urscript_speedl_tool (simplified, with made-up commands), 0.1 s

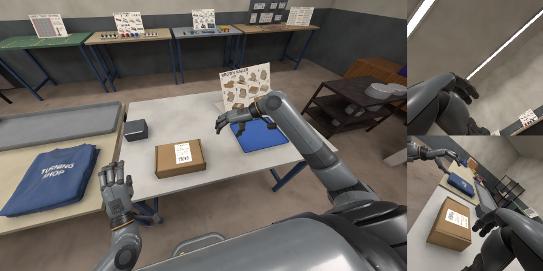R 110 447 410, -20 98 4, -97 -20 13, 73, tips 16 2 124, 28 91 125, 6 91 125, -17 91 121. L -283 446 219, -35 26 90, 14 96 -22, 57, tips 17 -10 124, 27 -83 125, 6 -84 125, -16 -84 121. Base. Head -14 49. Camera 1460, 0 75 66, 100 0 0

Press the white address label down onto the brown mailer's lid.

halt
